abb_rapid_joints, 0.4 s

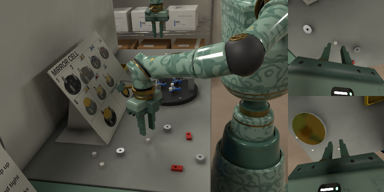R joints 107 73 -103 123 -121 104 -55, 381 -334 158, 0 0 -100, 95 -32 0, 22. L joints 89 55 -100 95 111 -89 21, 485 318 53, 0 0 -100, -73 -68 0, 32. Torso joints 369. Base. Camera 492 1087 587, -1 -88 -48, -100 5 -8
T_ROB_R: MoveAbsJ [106.6,73.4,-103.0,122.8,-121.3,104.2,-55.3], vmax, fine, tool0;
T_ROB_R: g_MoveTo 22.0;
T_ROB_L: MoveAbsJ [88.8,54.6,-100.1,95.0,110.7,-89.1,20.9], vmax, fine, tool0;
T_ROB_L: g_MoveTo 31.7;
Set_torso [368.6];
Set_base [0.0,0.0,0.0];

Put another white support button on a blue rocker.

T_ROB_L: MoveAbsJ [88.2,54.3,-100.1,94.5,110.2,-88.5,20.5], vmax, fine, tool0;
T_ROB_L: g_MoveTo 29.7;
